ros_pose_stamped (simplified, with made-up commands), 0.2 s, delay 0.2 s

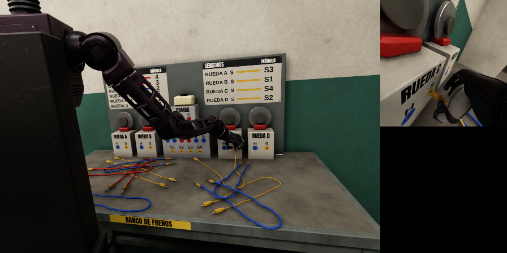R 390 -640 66, 37 -17 -91, -22 -97 9, 14, tips 14 21 91, 14 58 92, 6 37 63, -8 34 55, -18 33 50. Base. Camera -575 -319 423, 97 -11 -22, -13 -99 -7
pose: {position: {x: 0.3905, y: -0.6397, z: 0.0662}, orientation: {x: 0.974, y: -0.098, z: 0.195, w: 0.068}}
gripper: {position: 0.0138}
thumb: {thumb_x: 0.0136, thumb_y: 0.0209, thumb_z: 0.0906}
index: {index_x: 0.0141, index_y: 0.0582, index_z: 0.0915}
middle: {middle_x: 0.0055, middle_y: 0.0365, middle_z: 0.0630}
ring: {ring_x: -0.0082, ring_y: 0.0339, ring_z: 0.0552}
little: {little_x: -0.0183, little_y: 0.0328, little_z: 0.0498}
base: {forward: 0.0000, left: 0.0000, turn_left: 0.000}

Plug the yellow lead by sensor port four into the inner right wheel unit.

pose: {position: {x: 0.3951, y: -0.6433, z: 0.0586}, orientation: {x: 0.969, y: -0.175, z: 0.171, w: 0.036}}
gripper: {position: 0.0140}
index: {index_x: 0.0140, index_y: 0.0580, index_z: 0.0915}
ring: {ring_x: -0.0079, ring_y: 0.0339, ring_z: 0.0545}
little: {little_x: -0.0182, little_y: 0.0328, little_z: 0.0498}
base: {forward: 0.0001, left: 0.0000, turn_left: 0.000}
